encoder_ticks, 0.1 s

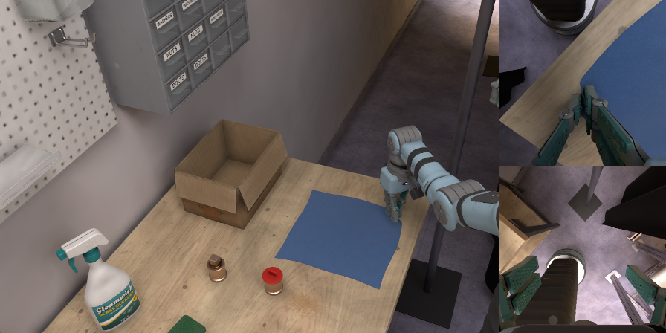R joints 70 0 45 0 -115 0, 551 -212 1127, 0 0 -100, 0 -100 0, 120. L joints 44 -8 49 -6 -93 7, 498 149 918, 0 0 -100, -3 100 0, 6. Torso joints 488. Camera -279 694 1855, 75 -17 -64, -30 -95 -10
2841,2048,2564,2048,738,2048,120,2543,1958,2604,1980,994,2127,6,488

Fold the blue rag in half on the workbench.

2846,2047,2554,2047,743,2049,120,2536,1973,2608,1995,999,2117,5,488
